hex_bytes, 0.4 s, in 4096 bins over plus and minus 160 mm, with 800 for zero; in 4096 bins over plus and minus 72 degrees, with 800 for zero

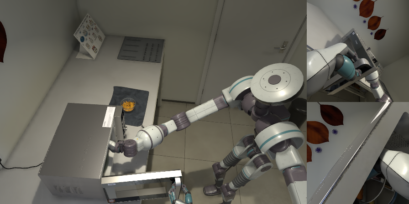R -369 1234 743, -85 12 -52, -52 0 85, 73, tips 31 37 155, 33 88 154, 6 172 141. L 150 1216 530, -14 8 99, 99 -1 14, 0, tips 21 -45 151, 34 -69 153, 7 -62 149. Base. Camera 1439, 1 73 68, 100 -2 0

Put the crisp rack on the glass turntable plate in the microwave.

73184988B80080080082E800800800800800800800800800800800800800800800FFF800800800800800800800800800800800800
